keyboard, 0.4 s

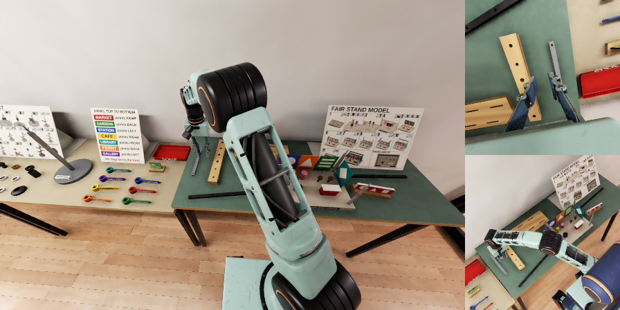R -144 531 533, 1 100 -1, -100 1 7, 30. Base. Camera 618, 0 72 70, 100 0 0

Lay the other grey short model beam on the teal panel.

> a37 f36 w16
